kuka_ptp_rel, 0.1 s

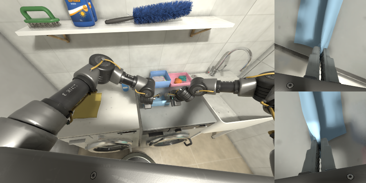R joints 87 37 -117 104 -38 -22 46, 564 -200 397, 37 24 -90, 89 18 41, 5. L joints 86 -6 -116 90 -62 -30 105, 531 -36 397, 43 -8 -90, -89 -18 -41, 5. Torso joints 865. Base. Head 5 50. Camera 127 7 1007, 64 6 -77, 9 -100 0

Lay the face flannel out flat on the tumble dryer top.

R: PTP_REL {A1 -1.14, A2 0.95, A3 -0.86, A4 1.40, A5 2.39, A6 -2.16, A7 -1.26}
R: GRIP(6.1)
L: PTP_REL {A1 -0.74, A2 -0.74, A3 -1.26, A4 1.19, A5 0.43, A6 -2.22, A7 1.69}
L: GRIP(5.8)
